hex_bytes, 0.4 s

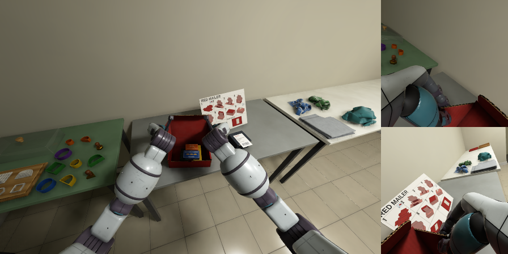R 134 525 570, -32 64 70, 92 3 39, 0, tips 22 47 153, 30 65 154, 6 65 154. L -155 524 564, 28 64 71, 94 -3 -35, 0, tips 21 -48 153, 31 -66 155, 6 -67 154. Base. Head 0 42. Camera 1518, 0 67 74, 100 0 0

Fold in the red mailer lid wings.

80977F7FB76180E879FFF7E773E83880185B81A7F786A8298008697FE8827F378AFFF7E38BF8428197528417FF7C081E800800800800800
